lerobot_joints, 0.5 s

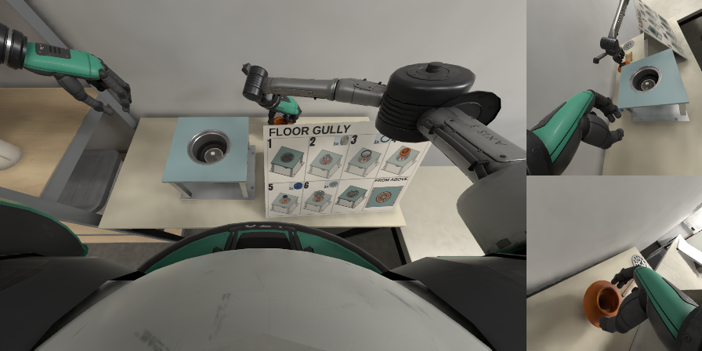R joints 76 9 -99 68 -130 97 -51, 537 -68 79, 0 0 -100, 42 -91 0, 67, tips 15 6 124, 23 88 126, 6 88 125, -10 40 66, -22 39 59. L joints 14 51 16 110 86 -100 -41, 401 342 274, 0 0 -100, -49 87 0, 18, tips 15 -30 125, 24 -63 125, 7 -63 126, -10 -40 66, -22 -39 59. Torso joints 336. Base. Head 0 62. Camera 82 0 572, 43 0 -90, 0 -100 0
{"right_j1.pos": 76.2, "right_j2.pos": 9.4, "right_j3.pos": -99.0, "right_j4.pos": 67.8, "right_j5.pos": -130.4, "right_j6.pos": 96.5, "right_j7.pos": -51.1, "right_grip.pos": 70, "right_thumb_x.pos": 15.2, "right_thumb_y.pos": 5.9, "right_thumb_z.pos": 124.3, "right_index_x.pos": 23.4, "right_index_y.pos": 88.3, "right_index_z.pos": 125.7, "right_middle_x.pos": 5.9, "right_middle_y.pos": 87.7, "right_middle_z.pos": 125.2, "right_ring_x.pos": -10.1, "right_ring_y.pos": 39.9, "right_ring_z.pos": 65.9, "right_little_x.pos": -21.6, "right_little_y.pos": 38.9, "right_little_z.pos": 59.5, "left_j1.pos": 13.6, "left_j2.pos": 50.9, "left_j3.pos": 15.7, "left_j4.pos": 110.4, "left_j5.pos": 85.9, "left_j6.pos": -99.6, "left_j7.pos": -40.9, "left_grip.pos": 19, "left_thumb_x.pos": 14.6, "left_thumb_y.pos": -29.9, "left_thumb_z.pos": 124.6, "left_index_x.pos": 24.1, "left_index_y.pos": -63.2, "left_index_z.pos": 125.2, "left_middle_x.pos": 6.6, "left_middle_y.pos": -63.1, "left_middle_z.pos": 125.6, "left_ring_x.pos": -9.9, "left_ring_y.pos": -40.2, "left_ring_z.pos": 65.7, "left_little_x.pos": -21.7, "left_little_y.pos": -38.7, "left_little_z.pos": 59.5, "t1.pos": 336.5, "forward.pos": 0.0, "left.pos": 0.0, "turn_left.pos": 0.0, "pan.pos": 0.0, "tilt.pos": 61.9}

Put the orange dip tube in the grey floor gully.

{"right_j1.pos": 75.4, "right_j2.pos": 8.5, "right_j3.pos": -99.5, "right_j4.pos": 66.1, "right_j5.pos": -130.8, "right_j6.pos": 95.5, "right_j7.pos": -51.1, "right_grip.pos": 70, "right_thumb_x.pos": 15.6, "right_thumb_y.pos": 5.6, "right_thumb_z.pos": 124.2, "right_index_x.pos": 23.4, "right_index_y.pos": 88.1, "right_index_z.pos": 125.8, "right_middle_x.pos": 5.9, "right_middle_y.pos": 87.7, "right_middle_z.pos": 125.2, "right_ring_x.pos": -10.1, "right_ring_y.pos": 39.8, "right_ring_z.pos": 65.9, "right_little_x.pos": -21.2, "right_little_y.pos": 39.1, "right_little_z.pos": 58.9, "left_j1.pos": 13.6, "left_j2.pos": 50.9, "left_j3.pos": 15.7, "left_j4.pos": 110.4, "left_j5.pos": 85.9, "left_j6.pos": -99.6, "left_j7.pos": -40.9, "left_grip.pos": 19, "left_thumb_x.pos": 14.6, "left_thumb_y.pos": -30.0, "left_thumb_z.pos": 124.6, "left_index_x.pos": 24.1, "left_index_y.pos": -64.0, "left_index_z.pos": 125.1, "left_middle_x.pos": 6.6, "left_middle_y.pos": -63.1, "left_middle_z.pos": 125.6, "left_ring_x.pos": -9.9, "left_ring_y.pos": -40.3, "left_ring_z.pos": 65.8, "left_little_x.pos": -21.4, "left_little_y.pos": -38.6, "left_little_z.pos": 59.4, "t1.pos": 336.5, "forward.pos": 0.2, "left.pos": 0.0, "turn_left.pos": 0.0, "pan.pos": 0.0, "tilt.pos": 61.8}
